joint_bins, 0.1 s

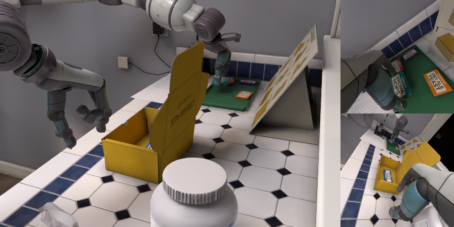R joints 96 47 -68 98 97 -63 -25, 738 -103 165, 3 8 -100, 33 94 8, 31, tips 21 22 154, 22 93 154, 9 54 93. L joints 114 58 -107 72 60 -89 111, 783 654 57, 0 1 -100, 4 -100 -1, 48, tips 21 -11 153, 21 -103 155, 9 -56 78. Torso joints 488. Base. Camera 1149 -580 474, -39 82 -41, 90 43 0

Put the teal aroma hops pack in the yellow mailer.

128 128 128 128 128 128 128 66 128 128 128 128 128 128 128 128 128 136 130 126 141 127 125 124 70 128 128 128 128 128 128 128 128 128 128 128 128 128
